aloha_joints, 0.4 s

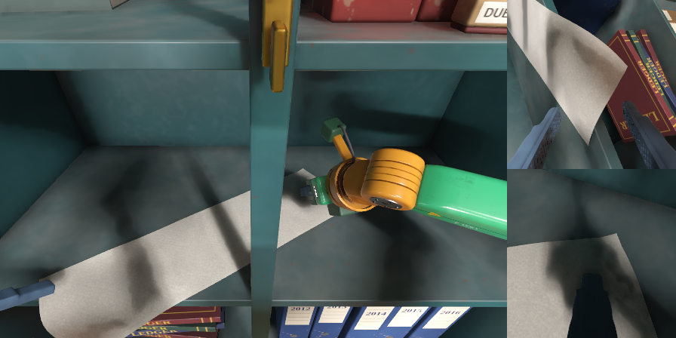R joints 104 44 -95 109 -116 63 57, 502 -102 17, 69 19 -70, 28 -96 1, 0. L joints 122 138 -91 139 -65 75 -117, 271 271 15, 68 -42 -61, -52 31 -80, 70. Torso joints 569. Head 0 38. Camera 137 1 352, 79 0 -61, 0 -100 0
[2.124, 2.416, -1.583, 2.421, -1.134, 1.301, -2.037, 0.87, 1.820, 0.770, -1.662, 1.896, -2.021, 1.100, 0.988, 0.00, 0.569, 0.001, 0.658]

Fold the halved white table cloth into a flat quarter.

[2.115, 2.340, -1.630, 2.446, -1.185, 1.231, -1.975, 0.87, 1.818, 0.766, -1.663, 1.888, -2.015, 1.100, 0.982, 0.00, 0.569, 0.002, 0.658]
